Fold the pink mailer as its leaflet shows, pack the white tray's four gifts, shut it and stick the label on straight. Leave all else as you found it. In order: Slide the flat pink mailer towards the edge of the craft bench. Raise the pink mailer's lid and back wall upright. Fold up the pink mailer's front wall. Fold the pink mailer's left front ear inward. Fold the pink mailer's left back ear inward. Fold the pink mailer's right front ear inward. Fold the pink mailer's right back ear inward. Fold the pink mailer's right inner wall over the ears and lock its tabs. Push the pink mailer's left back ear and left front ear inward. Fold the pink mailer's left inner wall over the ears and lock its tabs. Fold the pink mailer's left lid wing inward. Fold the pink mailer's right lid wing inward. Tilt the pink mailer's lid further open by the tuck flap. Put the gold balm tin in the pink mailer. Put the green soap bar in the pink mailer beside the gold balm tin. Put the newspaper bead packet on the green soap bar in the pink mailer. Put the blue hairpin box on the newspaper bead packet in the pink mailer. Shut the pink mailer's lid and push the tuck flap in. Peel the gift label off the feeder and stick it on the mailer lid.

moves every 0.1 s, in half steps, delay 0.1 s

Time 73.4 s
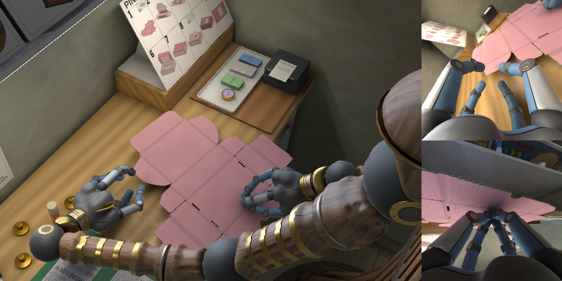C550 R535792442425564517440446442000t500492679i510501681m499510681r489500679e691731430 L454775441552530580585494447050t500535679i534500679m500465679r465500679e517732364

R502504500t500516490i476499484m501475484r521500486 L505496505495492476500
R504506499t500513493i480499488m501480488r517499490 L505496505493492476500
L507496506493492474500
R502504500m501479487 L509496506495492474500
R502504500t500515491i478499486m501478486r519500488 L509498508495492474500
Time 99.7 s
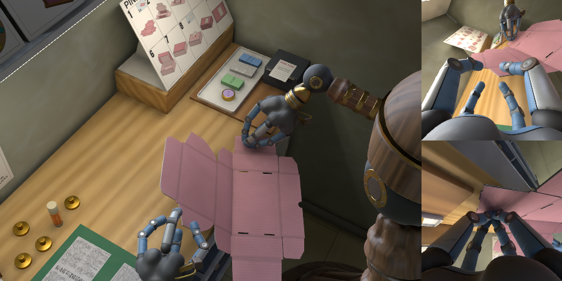C550 R538790495440579486462457418000t500493679i509502680m499510681r489501679e671743455 L488763405518513598598497482052t500536679i537500679m500464679r463500679e575742312

L510510541499498496500t500498500i499500500m500503500r502500500
L512510539t500498499i497500499m500504499r504500499
L512510539499498496500t500491496i486500494m500513494r514500494
L512510541t500501500i501500500m500499500r499500500
L511510537500498498500t500496499i494500498m500507498r506500498e498502502
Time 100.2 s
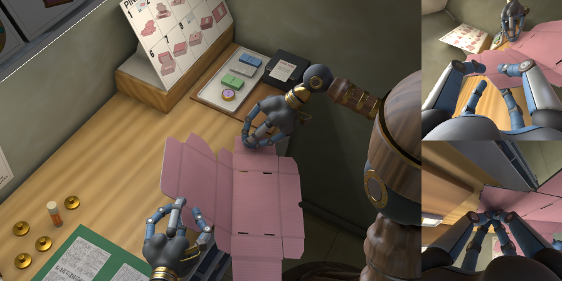C550 R538790495440579486462457418000t500493679i509502680m499510681r489501679e671743455 L491766416517512598598494484038t500529677i528500676m500472677r473500677e576743315

L508504522500498498500t500504503i506500504m500494504r493500504
L505500507t500499500i499500500m500502500r502500500
Lt500493497i490500496m500510495r510500495
Lt500500501i501500501m500500501r499500501
Lt500500502i502500503m500499503r499500503
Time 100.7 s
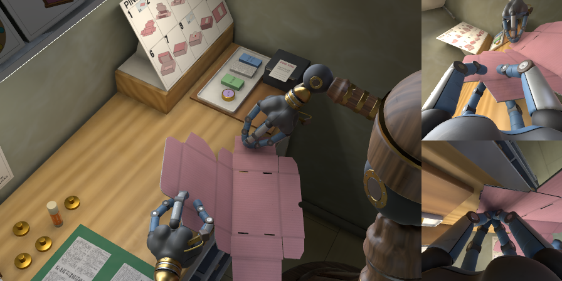C550 R538790495440579486462456418000t500493679i509502680m499510681r489501679e671743455 L492768422516512598598492484031t500527677i525500676m500476676r476500676e576743316

Lt500501503i503500504m500497504
Lt500497501i499500502m500502502r501500502
Lt500496500i496500500m500504500r504500500
Lt500495500i495500500m500505500r505500500
Lt500495500i495500500m500506500r505500500
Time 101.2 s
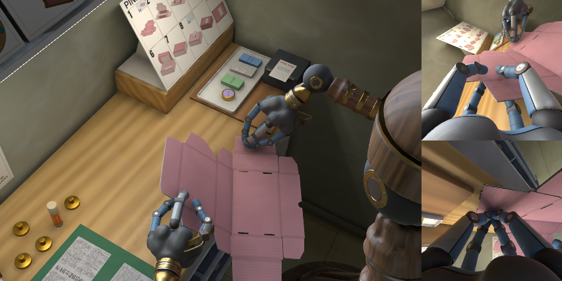C550 R538790495440579486462456418000t500493679i509502680m499510681r489501679e671743455 L492768422516512598598492485028t500524679i525500679m500477679r476500679e576743316

Lt500495500i495500500m500505500r505500500
Lt500495500i495500500m500506500r505500500
Lt500495500i495500500m500506500r505500500
Lt500495500i495500500m500506500r506500500
Lt500495500i494500500m500507499r506500500
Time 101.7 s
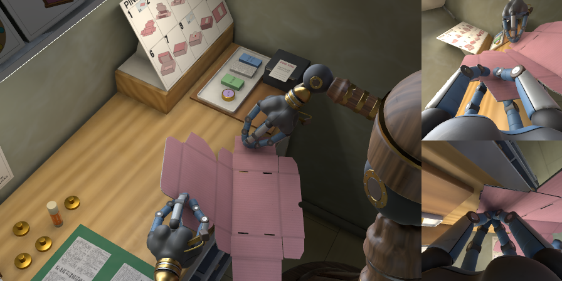C550 R538790495440579486462456418000t500493679i509502680m499510681r489501679e671743455 L492768422516512598598492485013t500516679i518500679m500485680r483500679e576743316

Li494500500m500502499r506500500
Lt500495497i492500496m500509495r508500496
Lt500487491i481500487m500522486r520501486
Lt500480486i471500478m500533477r530501477
Lt500479485i470499477m500534475r532501475
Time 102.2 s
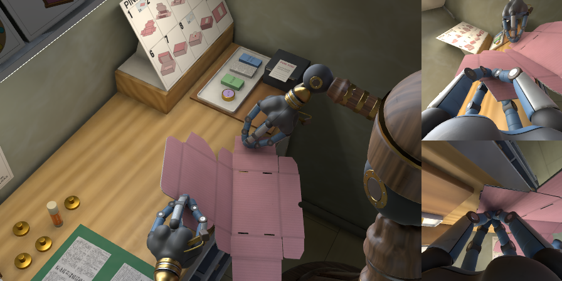C550 R538790495440579486462457418000t500493679i509502680m499510681r489501679e671743455 L492768422516512598598492484005t500513679i513501679m500488679r488500679e576743316

Lm501532476r531500476
Li472498479r531500477
Lt500480487
Lm501531477
L500496498
L502486502499502506500
L504474509497504514500
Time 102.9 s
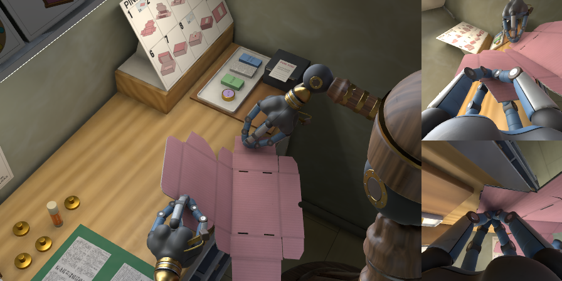C550 R538790495440579486462456418000t500493679i509502680m499510681r489501679e671743455 L492767422516513598599493484003t500512678i511501678m499490678r489500678e576743316

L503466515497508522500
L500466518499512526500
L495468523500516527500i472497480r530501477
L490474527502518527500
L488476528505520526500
